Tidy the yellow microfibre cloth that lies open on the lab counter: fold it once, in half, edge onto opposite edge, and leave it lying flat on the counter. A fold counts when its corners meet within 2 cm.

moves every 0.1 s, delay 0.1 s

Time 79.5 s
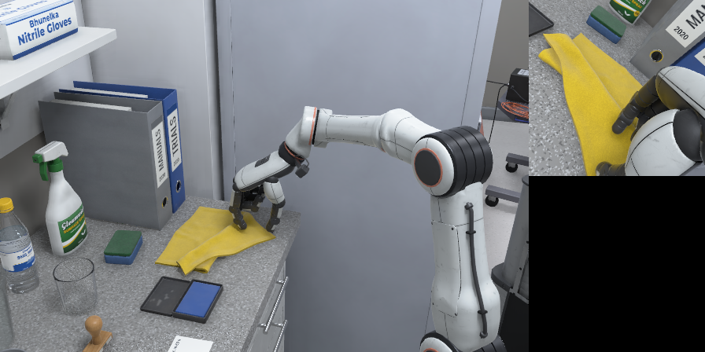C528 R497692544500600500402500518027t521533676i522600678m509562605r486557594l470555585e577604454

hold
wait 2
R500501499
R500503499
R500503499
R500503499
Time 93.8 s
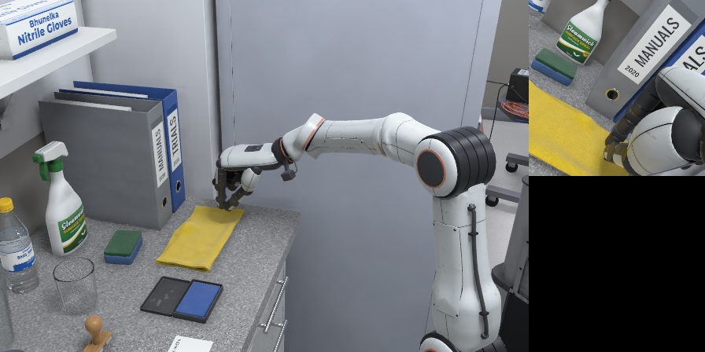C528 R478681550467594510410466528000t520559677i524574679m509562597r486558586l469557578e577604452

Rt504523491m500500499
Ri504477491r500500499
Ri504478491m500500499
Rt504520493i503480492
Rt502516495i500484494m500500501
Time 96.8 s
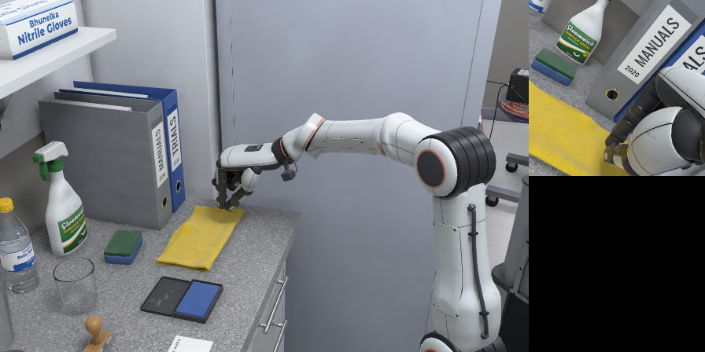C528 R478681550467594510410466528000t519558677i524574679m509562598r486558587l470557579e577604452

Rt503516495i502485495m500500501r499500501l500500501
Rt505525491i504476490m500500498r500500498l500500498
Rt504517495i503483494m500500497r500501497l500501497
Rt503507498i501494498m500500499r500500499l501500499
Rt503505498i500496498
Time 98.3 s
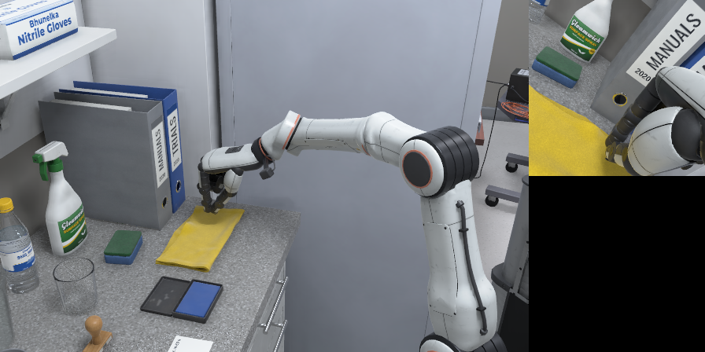C528 R467683550475597507408474528000t517560676i524573678m509562594r486559584l469557576e573606456

R472505498499500495500t506519493i504481492m500500501l501500500
R477507498499500496500i503481493l501500501
R484511498500500497500t507530487i505470486l501500500
R491513498t506529488i504470486m500500499r500501499l500500499
R496512498t506519493i504480492r500500499
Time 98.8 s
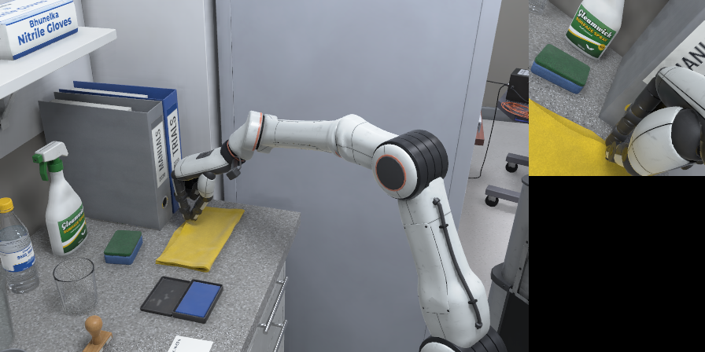C528 R455689549484599505406483529000t517560676i524573678m509562595r485559585l469557577e563611463

R499510499t507525490i505474489
R500507499t509540481i508457478m500501498r500501498l501501499
R500503499m500501497r500501497l501501498
R500500499t509540481m500501497r500501497l500501498
R501498499m500501497r500501497l500501498
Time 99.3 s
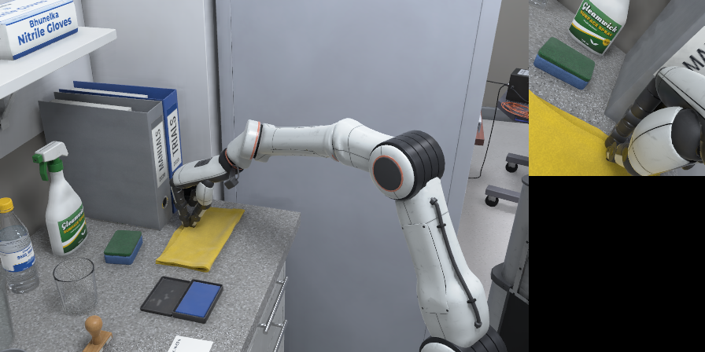C528 R454693549483598505406483529000t516560676i524572678m509563592r486560582l469558574e562611464

R501493499
R502487499
R504482498
R510480496500499500500
R518479493499498500500
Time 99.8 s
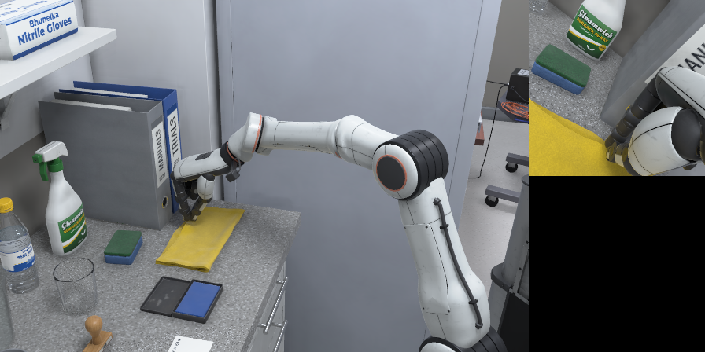C528 R456687549483598505406482529000t516560676i524572678m509564589r486561580l469559573e563610463

R522481492500498500500
R521484493500498500500t505500500i500502500m500498505r500499504l501499503
R515489494m500498509r500497508l501497507
R507494497499499499500t505504499i500497499m500498511r500497509l501497508
Rt509541481i508459479m500500503r500499503l501499503
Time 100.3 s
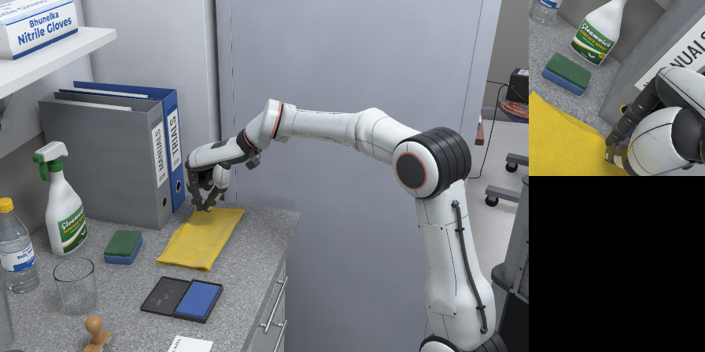C528 R465679546482598505405482526000t518559676i524575679m509562596r486558586l469557578e570607457

Rm500500496r500501497l501501497
Rt507532486i506468485m500500496r500501496l501501497
Rt507525490i505474489m500500496r500501496l501501497
Rm500501498l500501498
Rt507524491i505475489
Rt507520493i504480492
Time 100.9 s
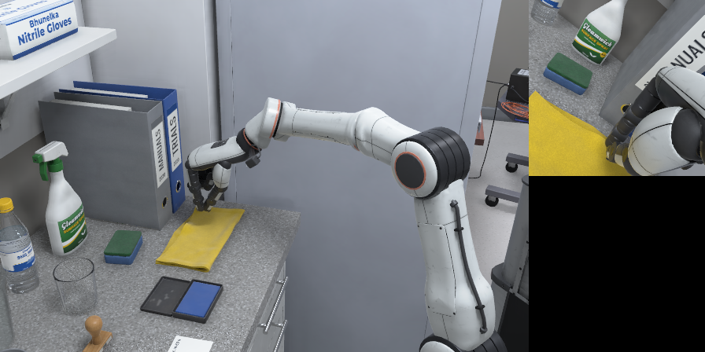C528 R465679546483598504405483525000t517561676i523573678m509563594r486559583l470558575e570607457

Rm500500501r499500501l501500501
Rt507524491i505476490
hold
Rt506523491i504477490
Rt507522492i504478491
Rt507523491i504476490
Rt507526490i504474489
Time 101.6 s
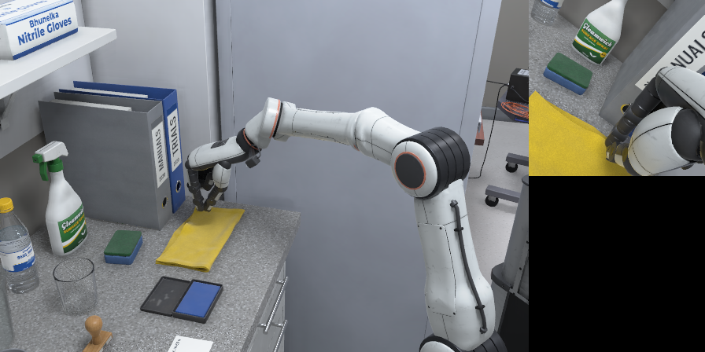C528 R465679546483598504405483525000t517560676i524573678m509563594r485559584l470558576e570607457

Rt507525490i504475489m500500499r500501499
Rt505523491i500477490
Rt506521492i502478491m500499500
Rt507522492m500500501
Rt507520493i504479492r500499500
Rt507517494i503481493r500500501
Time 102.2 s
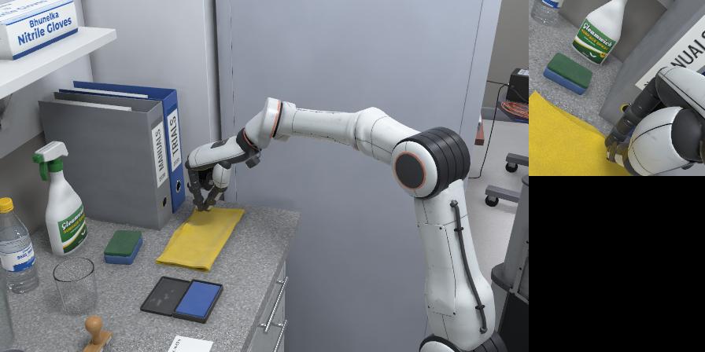C528 R465679546483598504405483525000t517561676i525573679m509563595r486559584l470558576e570607457

Rt506514495i501485494m500500501r500500501l500499501
Rt505508498i500491497m500500502r500500502l500499502
Rt505511497i500489496m500499503r500499502
Rt506519493i503481492m500500501l501500501
Rt505508498i501492497m500500501
R506496497t505503499i500497499m500500501r500500501l501500501
R513491494500498500500t505489501i498510501m500500505r500500503l500500502
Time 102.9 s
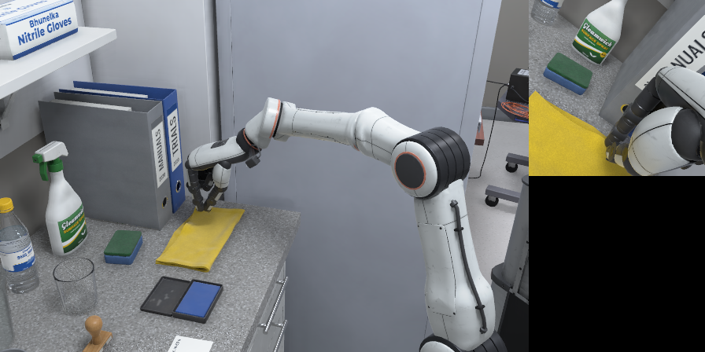C528 R465679545483599504405483525000t517560676i524574679m509562597r486558586l470557578e570607457

R521485491500497500500t504478501i497522500m500500507l500499502
R527482490500497499500t503477501i498524500m500500507r500500503l500499502
R532478488500496498500t500483500m500500503r500500503l500500502
R535476486499496498500i499507499m500500501r500500503l500500502
R537475485499496498500r500500503l501500502
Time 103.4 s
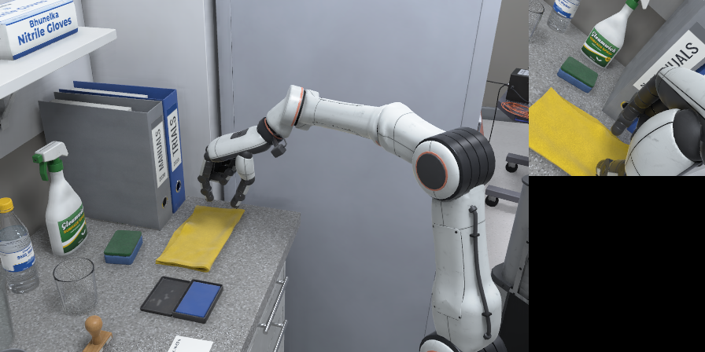C528 R479670540484599504403483520024t521535677i522598679m509562605r486558591l469556582e576604450

R536475485499495498500r500499502l501500502
R533477487499496498500l501500502
R527482489498497498500r500499501l500499501
R520487492498497498500l500499501
R515490494499497498500
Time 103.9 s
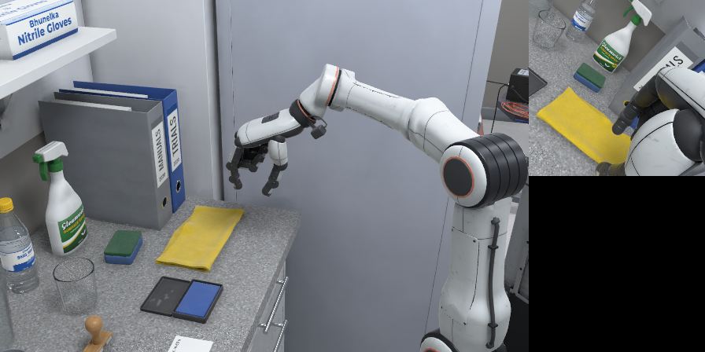C528 R496659534484599503402484514027t521533677i521599678m509562605r486557594l470556584e584601440

R508494496
R503498498
hold
hold
hold
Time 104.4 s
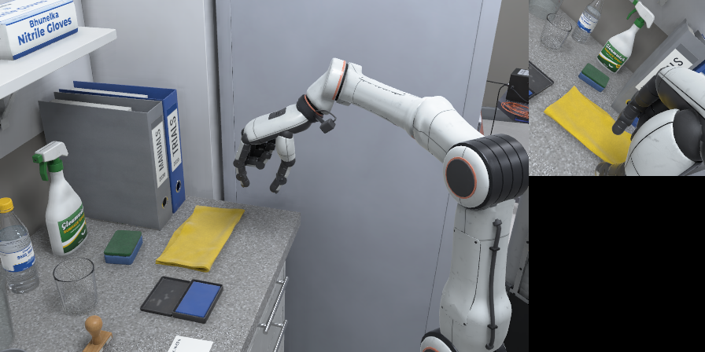C528 R499657533486599502402486512027t521533677i521599678m509562605r486557594l469555585e585601439

hold
hold
hold
hold
hold
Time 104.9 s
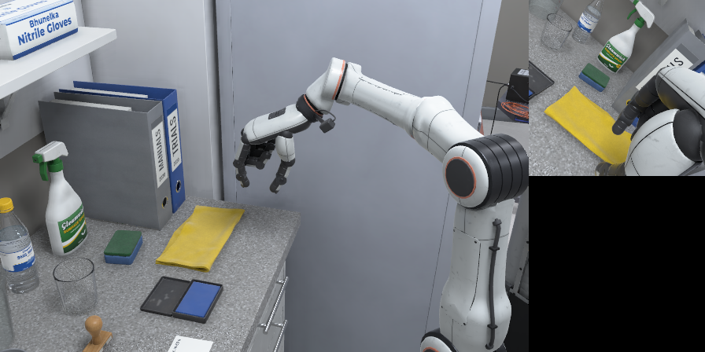C528 R499657533486599502402486512027t521533677i521599678m509562605r486557594l469555585e585601439

hold
hold
